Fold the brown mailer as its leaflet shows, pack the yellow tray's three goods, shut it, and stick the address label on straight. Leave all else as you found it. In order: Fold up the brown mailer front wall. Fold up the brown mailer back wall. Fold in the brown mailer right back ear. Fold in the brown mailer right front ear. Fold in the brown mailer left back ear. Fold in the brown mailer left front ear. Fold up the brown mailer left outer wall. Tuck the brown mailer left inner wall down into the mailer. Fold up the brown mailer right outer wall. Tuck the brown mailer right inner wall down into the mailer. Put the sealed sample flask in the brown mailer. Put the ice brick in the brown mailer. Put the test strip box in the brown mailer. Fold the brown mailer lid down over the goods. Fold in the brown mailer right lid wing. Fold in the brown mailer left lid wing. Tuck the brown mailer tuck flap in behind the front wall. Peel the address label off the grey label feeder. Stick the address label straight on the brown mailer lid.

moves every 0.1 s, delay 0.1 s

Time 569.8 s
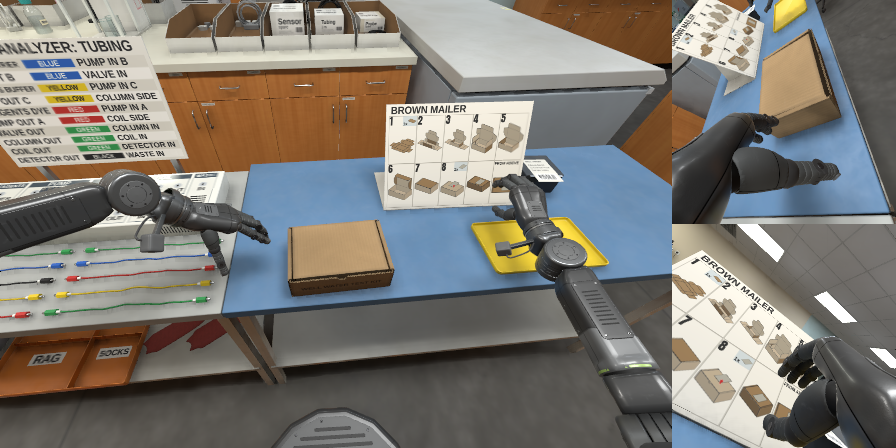C547 R606618386496555583497417555047t515516624i521578625m504578625r488578621l473580609e609611256 L444619341500600501410501457066t579449605i524369610m504365617r485375614l469392600e374552274 E497546

Li502492491m500488489r498490492
Li501495494m500493493r499493492l497494493
Lt491495498i500497496r499493493l498496496
L499500499i500499498
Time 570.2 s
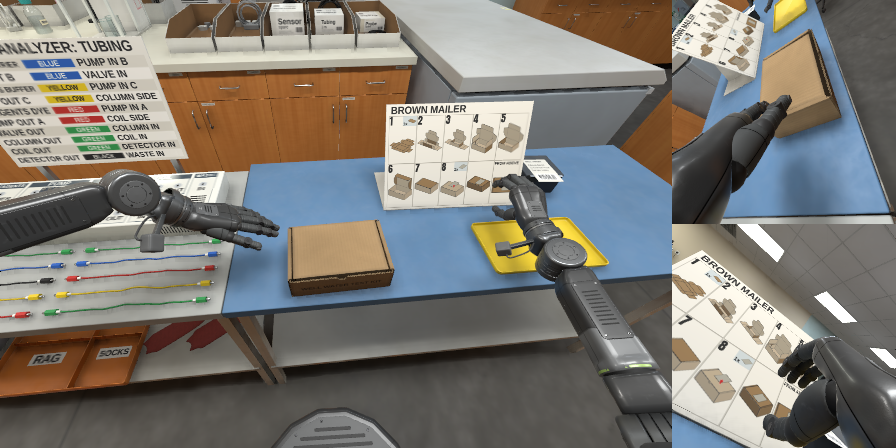C547 R606618386496555583497417555047t515516624i521578625m504578625r488578621l473580609e609611256 L444619341500600501410501457032t560399576i527357598m504347603r482359601l461379587e374552274 E497546

L498500499t496498499r500498498 B500499500
L497500499r500499499l500499499 B500498500
L496499499l500499498 B500496500
R500499499 L495499499r500500499 B500495500
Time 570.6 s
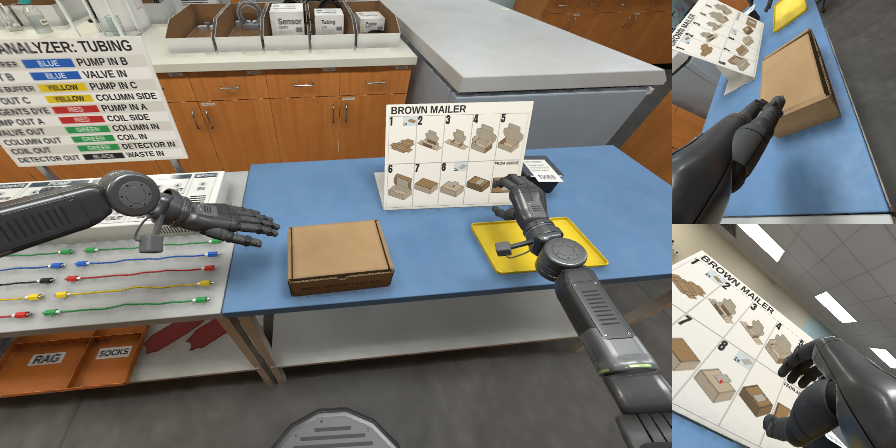C547 R606618386496555583497417555047t515516624i521578625m504578625r488578621l473580609e609611256 L444619341500600501410501457030t555396575i527357597m504347602r482355597l460377585e374553274 E497546

L494499500r500499499 B500494500
L493499500r501500500l500499499 B500494500
L492499499r500501501 B500492500
L490499498r500501501 B500491500
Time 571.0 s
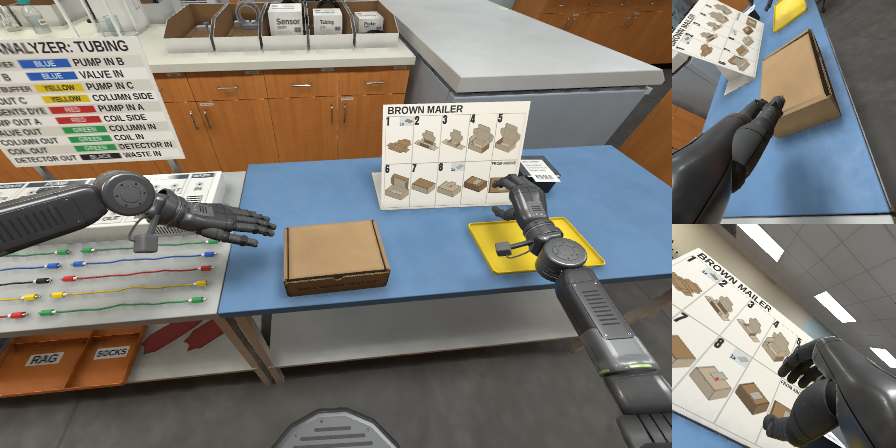C547 R606618386496555583497417555047t515516624i521578625m504578625r488578621l473580609e609610255 L441619341500600501410501457030t555396575i527357596m504347602r482354596l460377586e373553272 E497546

L489499498r500501501l499499498 B500490500
L489499499e497497495 B500489500
L487499499 B500488500
L487499499l500499499 B500488500
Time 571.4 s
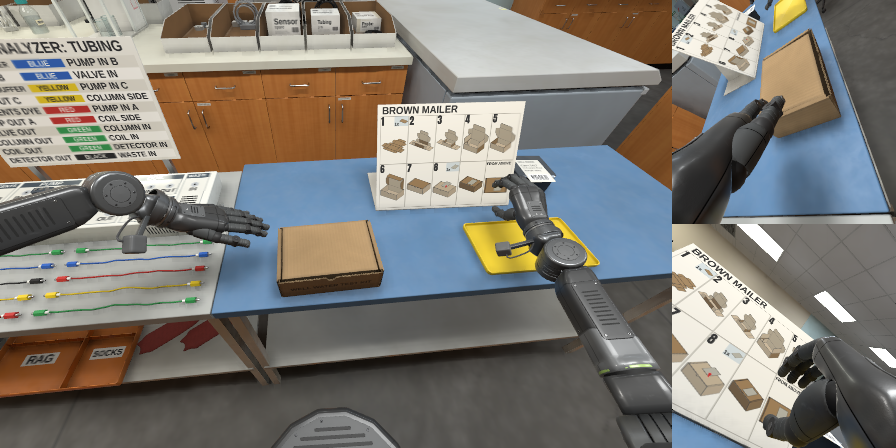C547 R606618386496555583497417555047t515516624i521578625m504578625r488578621l473580609e610610255 L437619341500600501410501457030t555396575i527357596m504347602r482355598l460378586e372552270 E497546

L486499499 B500487500
L484500499l500498498 B500486500
L484499499l500498498 B500485501
L484499498 B500484501
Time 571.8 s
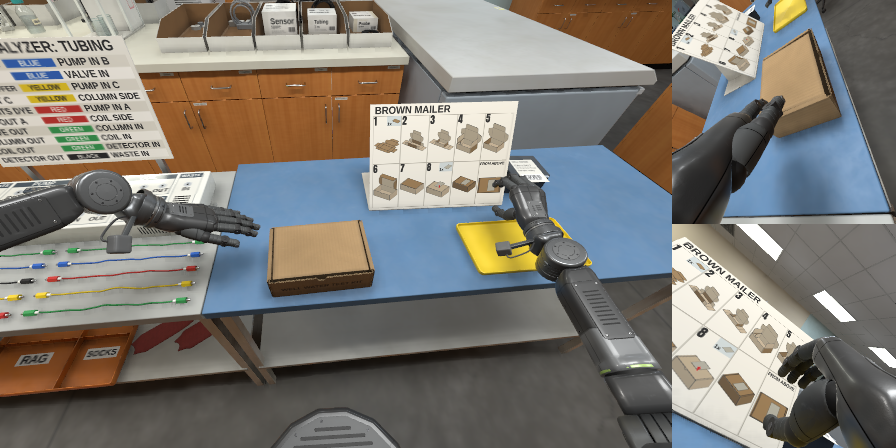C547 R606618386496555583497417555047t515516624i521578625m504578625r488578621l473580609e609610255 L432619341501600501410501457030t555396575i527357596m504347602r482355598l460377585e371552268 E497546

L483499498 B500484500
L482499499 B500483500
L481499499l500501501 B500483500
L482499499 B500483500
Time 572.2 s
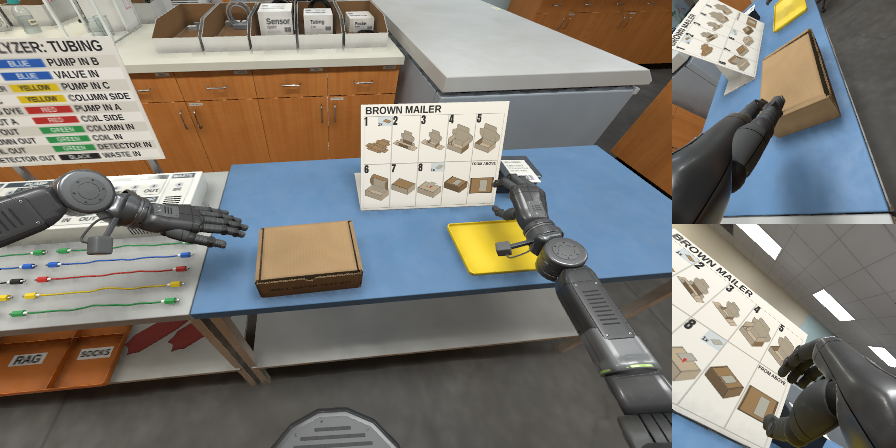C547 R606618386496555583497417555047t515516624i521578625m504578625r488578621l473580609e610610255 L424619340500600501410501457030t555396575i527357596m504347602r482355598l460376584e370553264 E497546

L481499498l500501501 B500483500
L481500498 B500482500
L481500499 B500482500
L482499499 B500482500
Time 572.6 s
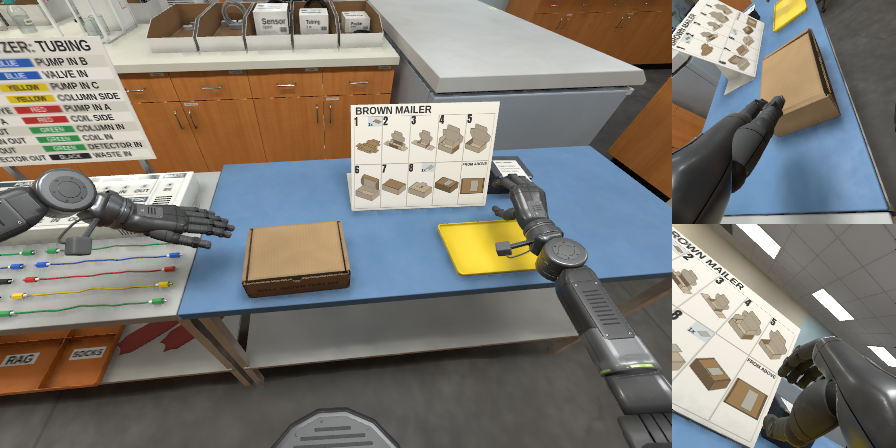C547 R606618386496555583497417555047t515516624i521578625m504578625r488578621l473580609e610610255 L417619340501600501410501457030t555396575i527357596m504347602r482355598l460377585e369554261 E497546

L480499499 B500482500
L480499498 B500482500
L481499498e498497496 B500483500
Re497503500 L482499499 B500483501
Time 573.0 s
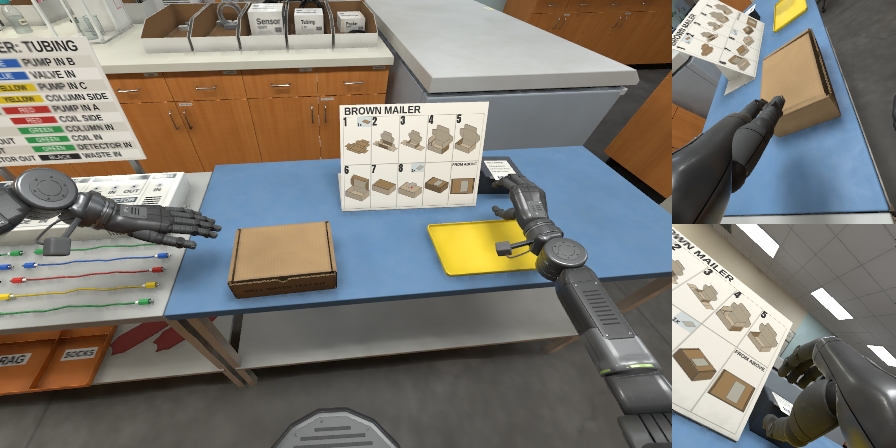C547 R606618386496555583497417555047t515516624i521578625m504578625r488578621l473580609e610610255 L409619339500600501410501457030t555396575i527357596m504347602r482355598l460377585e368553259 E497546

Re495503500 L482499499 B500483500
Re495502500 L482499499 B500483500
Re499500500 L483500498 B500484500
Re500500500 L484499499 B500484500
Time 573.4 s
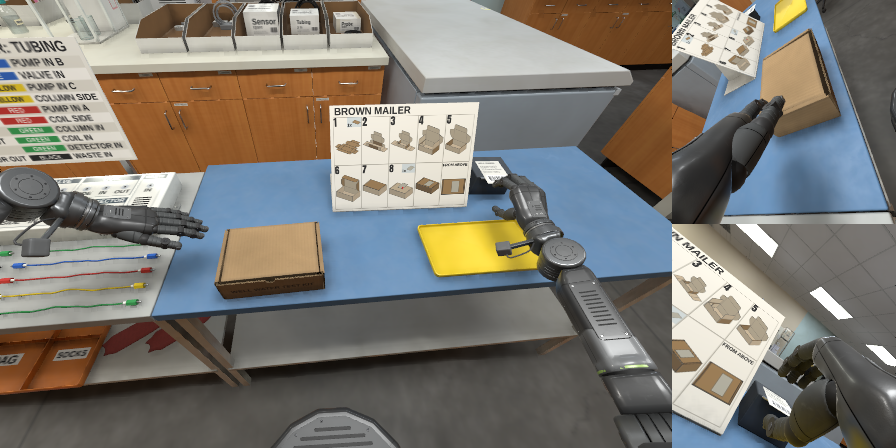C547 R606618386496555583497417555047t515516624i521578625m504578625r488578621l473580609e609611256 L402619339500600501410501457030t555396575i527357596m504347602r482355598l460377585e367553258 E497546

Re500500500 L484499499 B500485500
Re500500500 L485499499 B500486500
Re500500500 L486499499 B500487501
Re501500500 L487499499 B500488500
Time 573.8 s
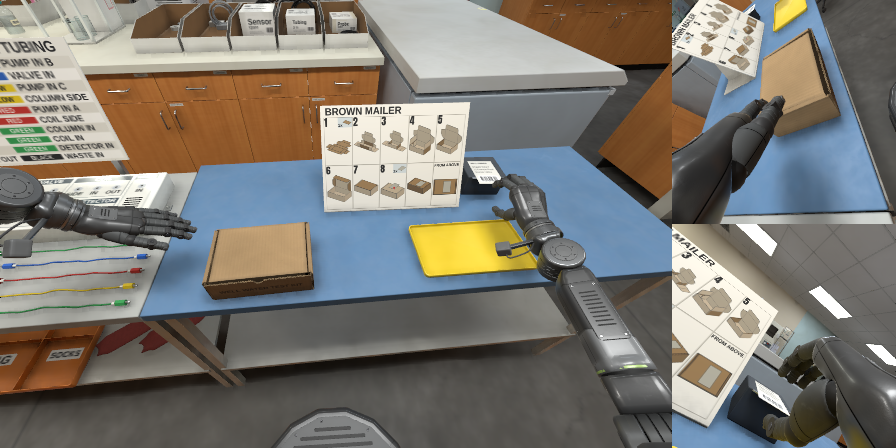C547 R606618386496555583497417555047t515516624i521578625m504578625r488578621l473580609e608611255 L397619339500600501410501457030t555396575i527357596m504347602r482355598l460377585e366553257 E497546

Re500500500 L488500499 B500489500
Re500500500 L488500499 B500489500
Re500500500 L489499499 B500490500
Re500500500 L491499499 B500491500
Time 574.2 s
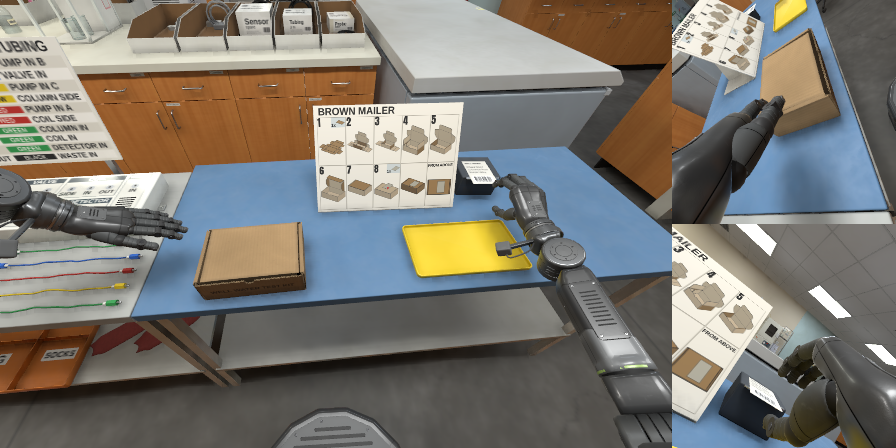C547 R606618386496555583497417555047t515516624i521578625m504578625r488578621l473580609e609611255 L391619338500600501410501457030t555396575i527357596m504347602r482355598l460377585e367553257 E497546

Re500500500 L492499499 B500492500
Re500500500 L493499499 B500494500
Re500500500 L494499499 B500495500
Re500500500 L495500499 B500496500
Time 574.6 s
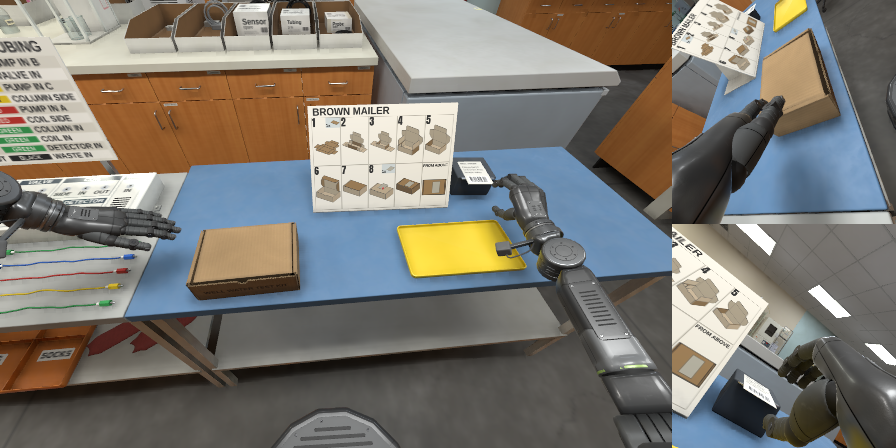C547 R606618386496555583497417555047t515516624i521578625m504578625r488578621l473580609e608611256 L388618338500600501410501457030t555396575i527357596m504347602r482355598l460377585e366553256 E497546

Re500500500 L496500500 B500497500
Re500500500 B500498500
Re500500500 L499499500
Re500500500
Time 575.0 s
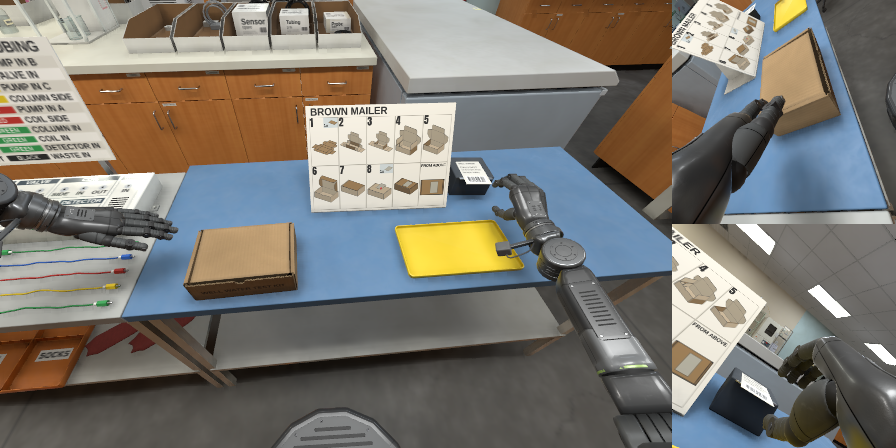C547 R606618386496555583497417555047t515516624i521578625m504578625r488578621l473580609e608611256 L387619338500600501410501457030t555396575i527357596m504347602r482355598l460377585e366553256 E497546

Re500500500
Re500500500
Re500500500
Re500500500
Re500500500
Re500500500
Re500500500
Re500500500
Re500500500
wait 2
R500502503
R500506508501501500500t500501500
